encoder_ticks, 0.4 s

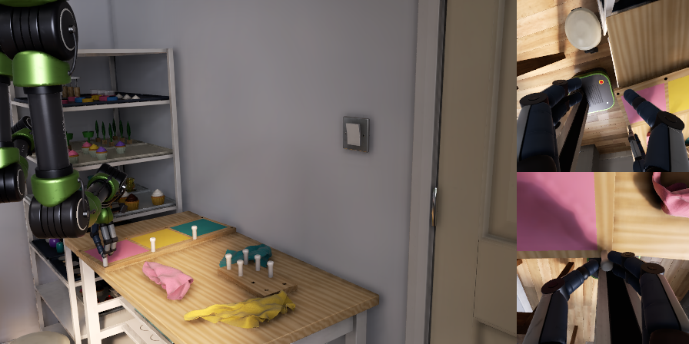R joints -52 -5 101 31 -70 128, 284 122 847, 0 -1 -100, 17 -98 1, 16, tips 0 -15 145, 12 15 147, -12 21 147. L joints 65 -22 134 -139 104 -72, 241 401 961, 0 0 -100, 94 -35 0, 60, tips 0 39 145, 12 -38 146, -12 -37 146. Torso joints 710. Base. Camera -204 -1303 1383, 59 78 -21, 80 -60 -3
1459,1990,3194,2396,1255,3500,16,0,-15,145,12,15,147,-12,21,147,2790,1796,3577,470,3232,1225,60,0,39,145,12,-38,146,-12,-37,146,710,0,0,2048

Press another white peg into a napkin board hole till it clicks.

1459,1990,3194,2396,1255,3500,10,0,-11,145,12,11,147,-12,21,147,2790,1795,3577,470,3232,1225,60,0,39,145,12,-38,147,-12,-37,146,710,0,0,2048
